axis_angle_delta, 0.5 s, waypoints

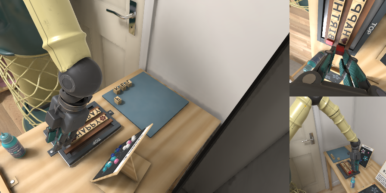R 689 -291 75, -22 -32 -92, 98 -9 -20, 22. Camera 1003 -378 536, -37 60 -71, 79 61 10

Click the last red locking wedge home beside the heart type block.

position: 0.0 0.1 -1.3; rotation: 0.06 0.16 -0.99 0.5; gripper: 1.3
